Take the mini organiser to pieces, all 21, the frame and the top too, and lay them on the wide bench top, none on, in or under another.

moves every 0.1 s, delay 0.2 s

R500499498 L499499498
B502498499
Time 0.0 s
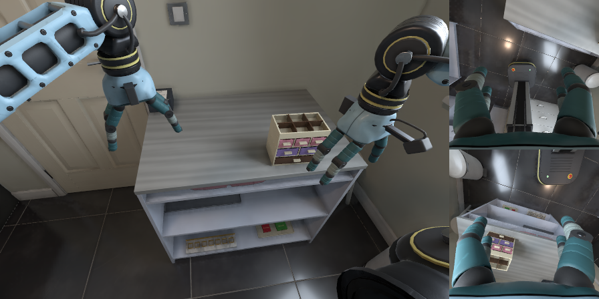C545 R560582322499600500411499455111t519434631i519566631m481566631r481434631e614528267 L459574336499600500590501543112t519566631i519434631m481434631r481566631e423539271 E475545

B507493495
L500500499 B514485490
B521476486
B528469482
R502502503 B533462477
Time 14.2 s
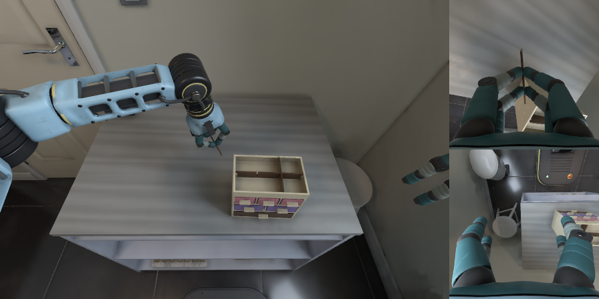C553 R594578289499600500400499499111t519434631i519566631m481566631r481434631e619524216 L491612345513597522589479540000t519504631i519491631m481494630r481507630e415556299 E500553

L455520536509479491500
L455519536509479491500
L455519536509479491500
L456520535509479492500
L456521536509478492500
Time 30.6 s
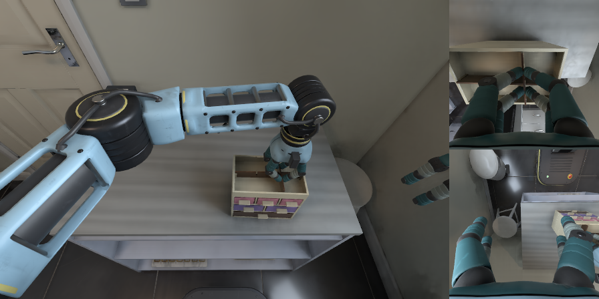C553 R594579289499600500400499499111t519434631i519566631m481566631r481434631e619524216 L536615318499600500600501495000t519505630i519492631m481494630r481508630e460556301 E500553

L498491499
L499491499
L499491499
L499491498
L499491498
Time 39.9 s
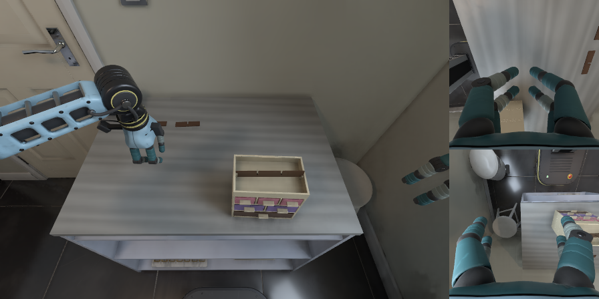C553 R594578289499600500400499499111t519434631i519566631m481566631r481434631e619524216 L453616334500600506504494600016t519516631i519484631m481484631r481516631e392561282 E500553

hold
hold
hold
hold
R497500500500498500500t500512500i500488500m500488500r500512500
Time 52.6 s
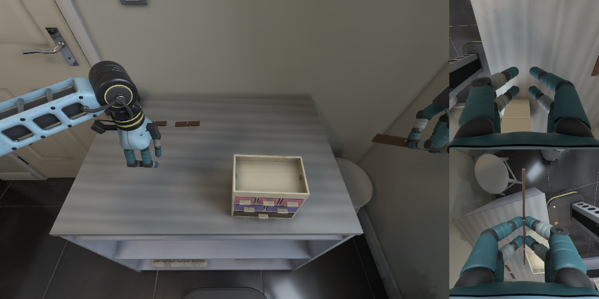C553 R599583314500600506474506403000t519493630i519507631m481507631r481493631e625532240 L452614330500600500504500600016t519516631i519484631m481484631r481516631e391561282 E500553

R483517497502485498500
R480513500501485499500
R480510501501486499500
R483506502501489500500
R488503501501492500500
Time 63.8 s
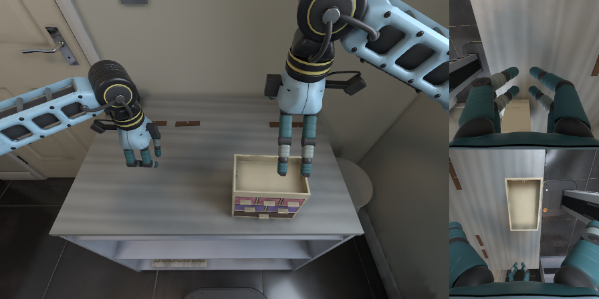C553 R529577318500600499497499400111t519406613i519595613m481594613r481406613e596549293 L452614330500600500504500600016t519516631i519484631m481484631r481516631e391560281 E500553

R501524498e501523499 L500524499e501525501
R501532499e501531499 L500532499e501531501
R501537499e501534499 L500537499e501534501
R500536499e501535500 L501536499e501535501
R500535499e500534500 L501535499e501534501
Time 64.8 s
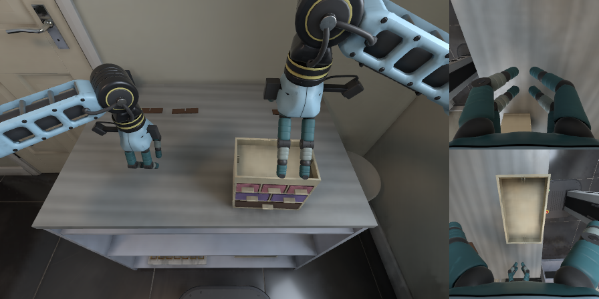C552 R531583319500600499497499400111t519406613i519595613m481594613r481406613e598552294 L453619330500600500504500600016t519516631i519484631m481484631r481516631e393564281 E500553

hold
R500504499
hold
hold
Rt500504503i500496503m500496503r500504503
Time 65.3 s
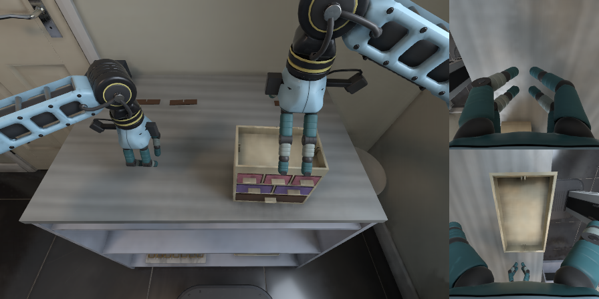C553 R530577318500600499497499400111t519406613i519595613m481594613r481406613e597548293 L452614330500600500504500600016t519516631i519484631m481484631r481516631e391560281 E500553

R500502499t500513509i500486509m500487509r500513509
R500504498t500513509m500487508r500513509
R500507498t500513508i500489506m500488507r500513508e503498498
R500508499t500511507i500489507m500489507r500511507
R500508499t500509506i500490507m500490507r500510506
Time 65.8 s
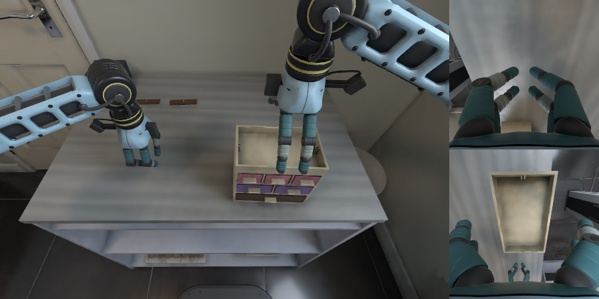C553 R529578318500600499497499400111t519419622i519582621m481582621r481418621e597548293 L452614330500600500504500600016t519516631i519484631m481484631r481516631e391560281 E500553

R500508500i500495504m500495504r500506504e503497498
R500508499t500501501i500497502m500497502
R500507499t500505502i500493503m500493503r500507503
R499507499500500501500t500501500i500497501m500497501r500502501e502497498
R499507499
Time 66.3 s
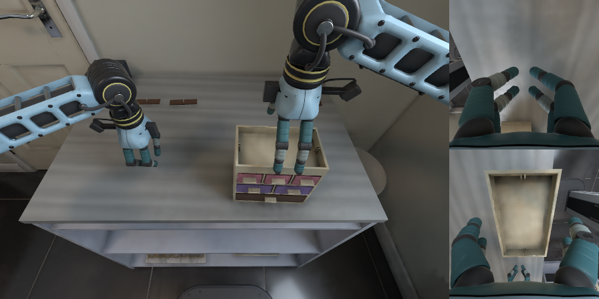C553 R529581318500600499497499400111t519427628i519574627m481574627r481426627e598547292 L452613330500600500504500600016t519516631i519484631m481484631r481516631e391560281 E500553

R499508499
R500507499i500501500e502497499
R500508499
R500508499
R500509499
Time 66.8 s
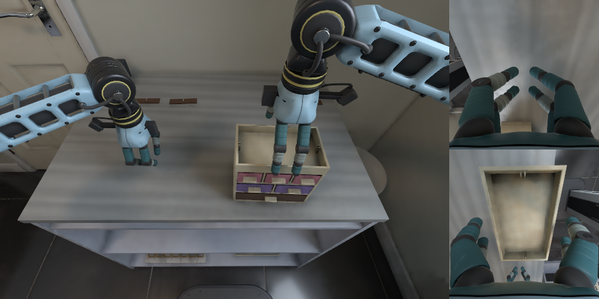C553 R528584319499600499497499400111t519428628i519572628m481571628r481429628e598546293 L451613331500600500504500600016t519516631i519484631m481484631r481516631e391560282 E500553

R500508499
R500508500
R500507500
R500505499
hold
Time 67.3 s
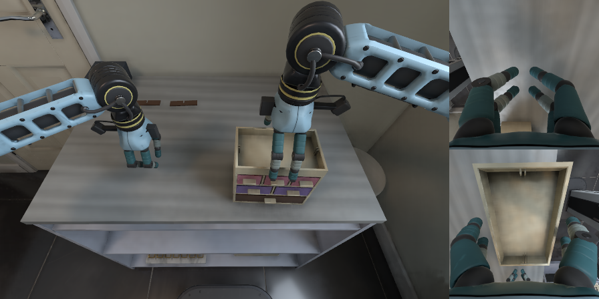C553 R529589318499600499497499400111t519428628i519572628m481571628r481429628e599549291 L452615330500600500504500600016t519516631i519484631m481484631r481516631e391561281 E500553

hold
R500500499
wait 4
R500500499
hold
hold
Rt500504502i500494503m500497502r500504502
R501500499
Rt500504502m500497502r500504502
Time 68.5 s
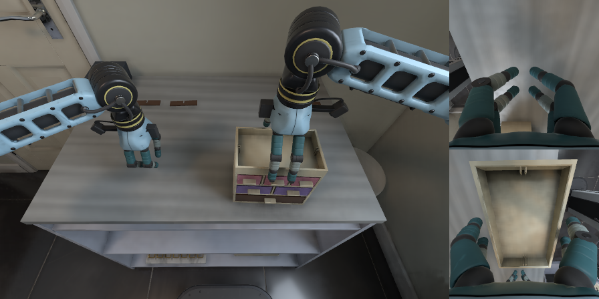C553 R529590318499600499497499400111t519428628i519572628m481571628r481429628e599549291 L452615330500600500504500600016t519516631i519484631m481484631r481516631e391561281 E500553

Rt500503502i500495501m500496502r500503502
Rt500503502i500496501m500496502r500503502
Rt500503501i500494500m500496501r500503501
Rt500504501i500494501m500496501r500504501
Rt500505500i500499500m500494500r500505500
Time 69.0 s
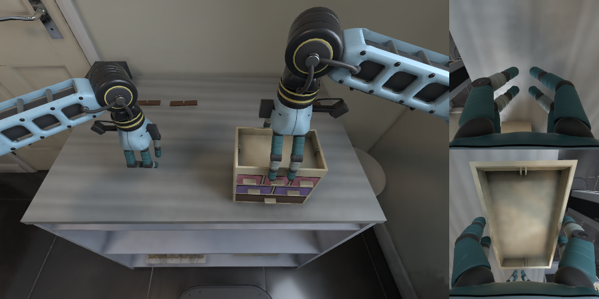C553 R529590318499600499497499400111t519433631i519565631m481567630r481433630e599549291 L452615330500600500504500600016t519516631i519484631m481484631r481516631e391561281 E500553

Ri500501500m500495500r500505500
Rt500502500i500495501m500497501r500503501
Rt500506503i500484504m500489504r500511504
R500499499t500512504i500475504m500479505r500519505
Rt500515504i500474504m500476505r500523505
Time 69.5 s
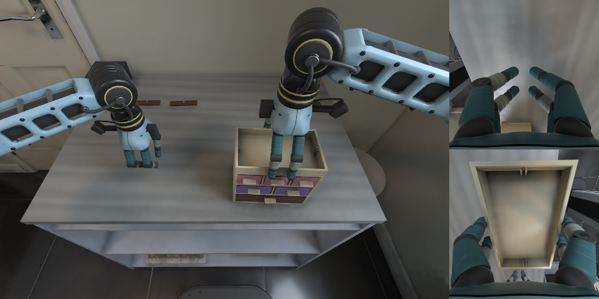C553 R529590318499600499497499400109t519437631i519563631m481563630r481437631e599549291 L452615330500600500504500600016t519516631i519484631m481484631r481516631e391561281 E500553

Rm500478504
hold
Ri500476503
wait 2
R500499500
R500498500
R500497500
R500495500
R500494500
R500500498
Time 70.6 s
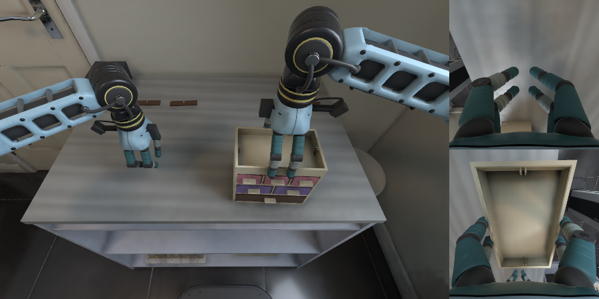C553 R529590318499600499497499400106t519438632i519561631m481561632r481438632e599549291 L452615330500600500504500600016t519516631i519484631m481484631r481516631e391561281 E500553

R500500498
hold
hold
hold
hold
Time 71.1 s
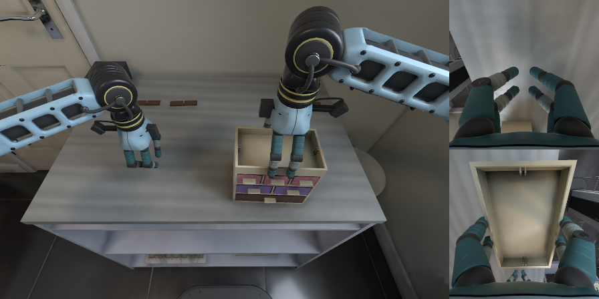C553 R529590318499600499497499400106t519438632i519561631m481561632r481438632e599549291 L452615330500600500504500600016t519516631i519484631m481484631r481516631e391561281 E500553

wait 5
R500499498
R500498498
R500497498
R500496498
R500495498
R500494498
hold
R500493499
R500493499500500499500
R500493499
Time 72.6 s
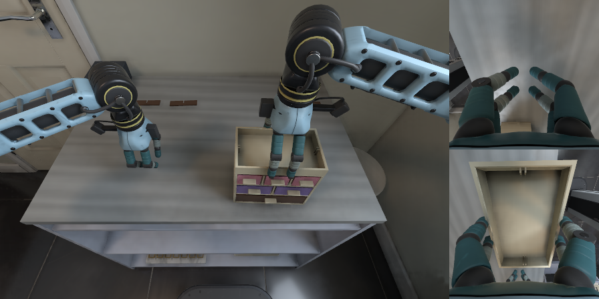C553 R527589318499600499496499400106t519438632i519561631m481561632r481438632e597549290 L451615330500600500505500600016t519516631i519484631m481484631r481516631e390561282 E500553

R500493499
hold
hold
hold
R500492498
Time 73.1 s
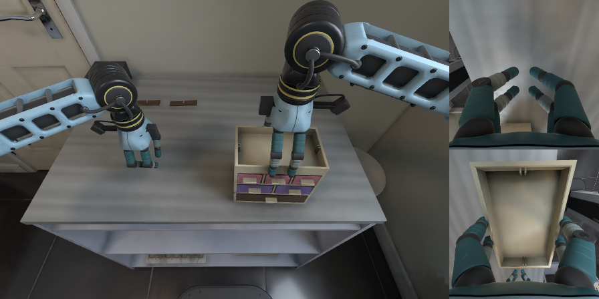C553 R527588318500600498496498400106t519438632i519561631m481561632r481438632e597548290 L451615330500600500505500600016t519516631i519484631m481484631r481516631e390561282 E500553

hold
hold
hold
R501501500
hold
hold
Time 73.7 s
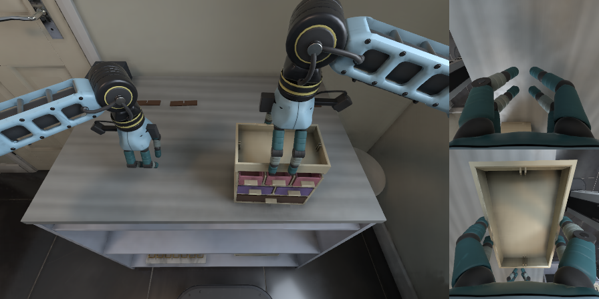C553 R529587318500600499497499400106t519438632i519561631m481561632r481438632e598548292 L452615330500600500504500600016t519516631i519484631m481484631r481516631e391561281 E500553

Rr500521504
hold
R500497499
R500492499
R501486501
R503480503500500501500e500486498
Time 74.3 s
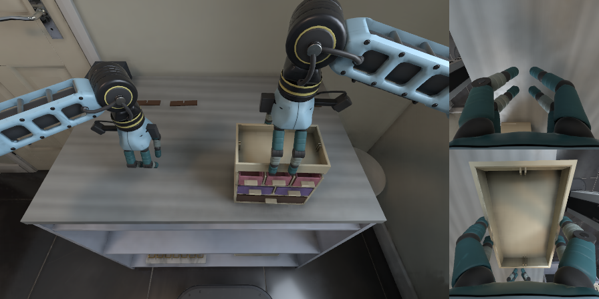C553 R529587318500600499497499400106t519438632i519561631m481561632r481438632e598548292 L452615330500600500504500600016t519516631i519484631m481484631r481516631e391561281 E500553

R508480509e503483496
R514487516
R522495525500499500500
R531502535
R538505543500498500500
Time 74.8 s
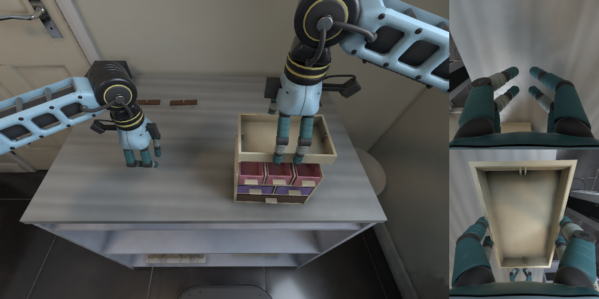C553 R530580321499600499497499400106t519438632i519561631m481561632r481438632e599543291 L452614330500600500504500600016t519516631i519484631m481484631r481516631e391560281 E500553

R542507549
R545508551
R547509553501499499500
R547509553501498499500
R547509553
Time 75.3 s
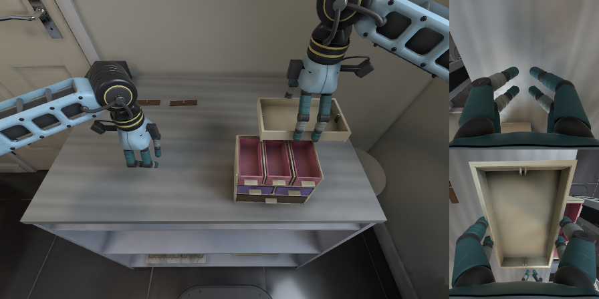C553 R544583337499600497499497400106t519438632i519561631m481561632r481438632e601545289 L452615330500600500504500600016t519516631i519484631m481484631r481516631e391561281 E500553

R545513551502498499500
R541521547
R535531540
R528542533
R522548525
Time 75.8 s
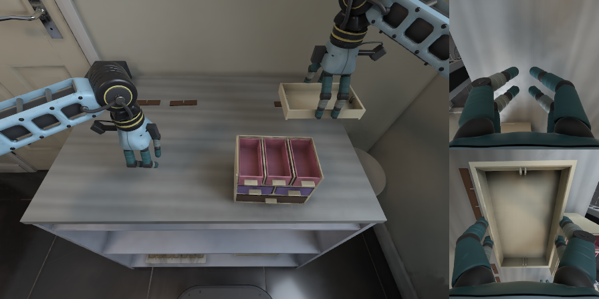C553 R563588359499600497501497400106t519438632i519561631m481561632r481438632e596547293 L452615330500600500504500600016t519516631i519484631m481484631r481516631e391561281 E500553

R516550518
R512547512
R508540508
R505533505501500500500
R503528503
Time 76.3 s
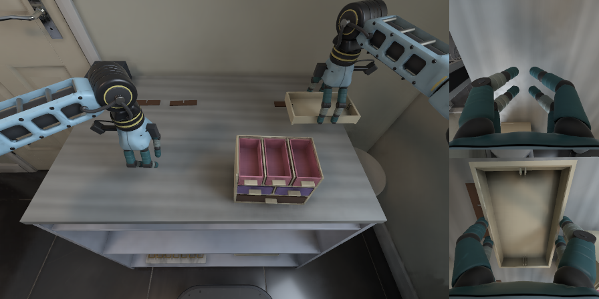C553 R570606368499600498501498400106t519438632i519561631m481561632r481438632e592553295 L452615330500600500504500600016t519516631i519484631m481484631r481516631e391561281 E500553

R501525501
R501524500
R500523499
R500520499
R500516498
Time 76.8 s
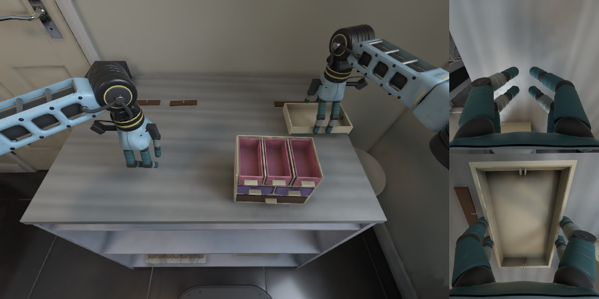C553 R571617369499600498502498400106t519438632i519561631m481561632r481438632e591558295 L452615330500600500504500600016t519516631i519484631m481484631r481516631e391561281 E500553

hold
hold
hold
Ri500475504r500520504
R500499499
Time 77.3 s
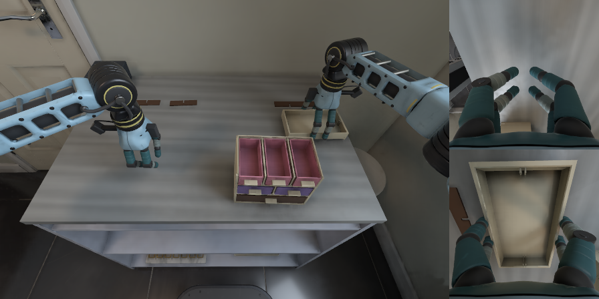C553 R572623369499600498502498400106t519438632i519561631m481561632r481438632e591560295 L452615330500600500504500600016t519516631i519484631m481484631r481516631e391561281 E500553

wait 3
R500500499
R500501499
R500502499
R499503499
R499503499
R499503499
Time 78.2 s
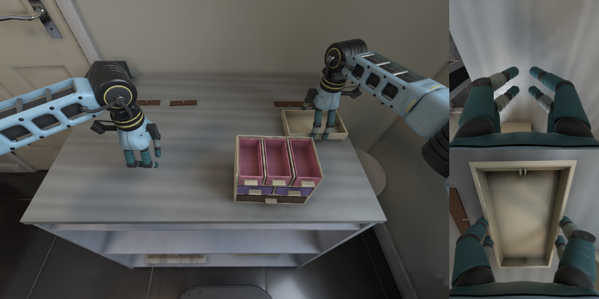C553 R572623369499600498502498400106t519438632i519561631m481561632r481438632e590560295 L452615330500600500504500600016t519516631i519484631m481484631r481516631e391561281 E500553

R500502499
R500502499
R500499498
hold
hold
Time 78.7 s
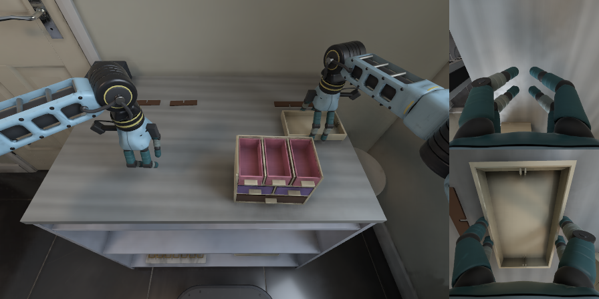C553 R571624370499600499502499400106t519438632i519561631m481561632r481438632e590560296 L452615330500600500504500600016t519516631i519484631m481484631r481516631e391561281 E500553

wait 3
Rt500508502i500485503m500487503r500512503
Rt500501501i500498501m500498501r500502501
Rt500498500i500502500m500502500r500498500
R500499499t500497499i500504500m500504499r500497499
Rt500494497i500509497m500507497r500493497
Rt500492497i500509497m500508497r500492496
Rt500495498i500506498m500506498r500495498
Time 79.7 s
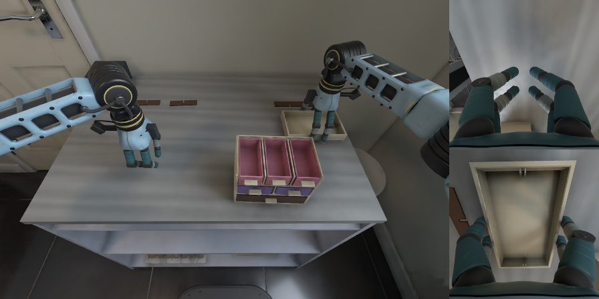C553 R571624369499600499502499400111t519435631i519563631m481564631r481435631e590560296 L452615330500600500504500600016t519516631i519484631m481484631r481516631e391561281 E500553

Rm500503499
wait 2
R500495499
R500489498
R500478498
R500469498
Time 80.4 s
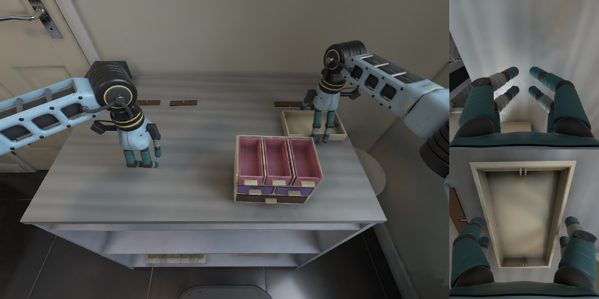C553 R571624369499600498502498400111t519429629i519571629m481571629r481429629e590560296 L452615330500600500504500600016t519516631i519484631m481484631r481516631e391561281 E500553

R501461497
R502458494
R503459487
R506462479
R510466469500501500500
